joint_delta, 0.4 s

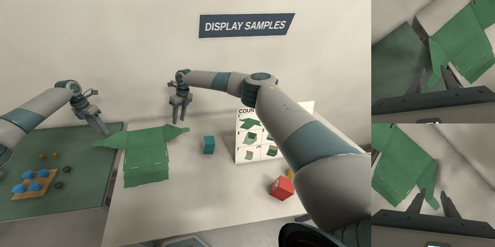R joints 85 18 -98 60 102 -77 8, 729 -92 115, -11 17 -98, 53 -83 -20, 50. L joints 73 37 -72 62 86 -92 -8, 724 326 115, -10 -17 -98, -51 -84 20, 50. Torso joints 805. Base. Head -11 45. Camera 138 -15 683, 69 -14 -71, -20 -98 0

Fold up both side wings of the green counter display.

R480531508526517575673500 L464518538504524551667500 T499 B500500500 E501500
